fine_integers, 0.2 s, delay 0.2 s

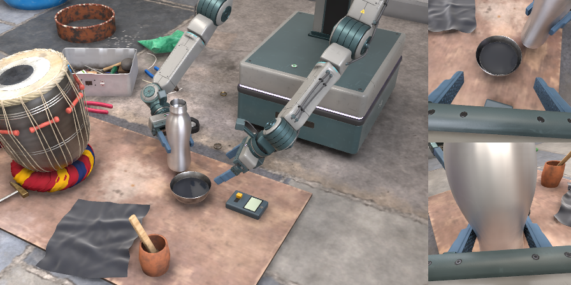R 588 -247 120, 52 79 -33, 84 -55 2, 67. L 643 -58 147, 14 -69 -71, -98 -21 0, 110. Camera 1726 506 1137, -70 -39 -59, -49 87 0
58837,-24671,11971,-19233,-10557,-13855,6659,64281,-5823,14746,19627,-15893,8090,11000

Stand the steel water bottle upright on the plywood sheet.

59295,-24020,10302,-19092,-10371,-13897,5675,64258,-5823,14776,19621,-15891,8096,11000
